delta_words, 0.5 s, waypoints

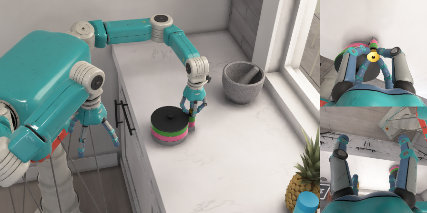R -171 923 928, 0 100 0, 35 0 94, 126, tips 0 -73 123, 72 0 123, 0 72 123, -72 0 123. L 154 1180 1337, 0 100 0, 100 0 9, 24, tips 0 18 122, 19 0 122, 0 -20 122, -19 0 122. Base. Camera 1284, 1 66 75, 100 -2 0

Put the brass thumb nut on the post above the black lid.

R right 0 L down 1 cw 69 close 15t500494497i491500496m500510496r511501496 B500500500
